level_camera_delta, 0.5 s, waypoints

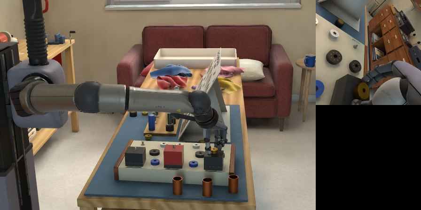R 152 605 1389, 0 100 0, 64 0 77, 32, tips 12 17 104, 20 61 105, 5 62 105, -8 34 55. Base. Camera 718, -1 31 95, 100 3 0

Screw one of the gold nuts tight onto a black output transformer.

R502500501500544501487t500506500i501495500m500493500r500500499 B500500500
